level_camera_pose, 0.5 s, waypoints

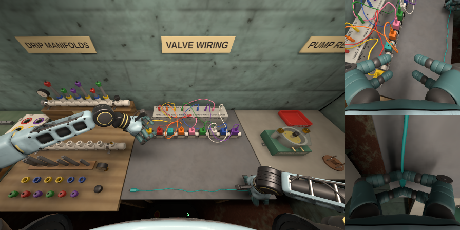R 379 647 89, 25 97 0, -2 1 100, 0, tips 18 -7 106, 19 7 106, -19 4 107, -19 -4 107. L -94 463 303, 66 73 17, 25 0 -97, 39, tips 19 28 112, 19 -27 112, -19 -27 111, -19 27 112. Base. Head 0 49. Camera 649, 0 75 66, 100 0 0
R595662272525597500498501600000t500500500i500500500m500500500r500500500 L477616326566573517525500403039t500500500i500500500m500500500r500500500 B500500500 E500500

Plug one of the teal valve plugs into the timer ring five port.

R588658277482598498493501600000t500515486i500479477m500479475r500521475 L488618321586547520523500403039i500501499r500499499
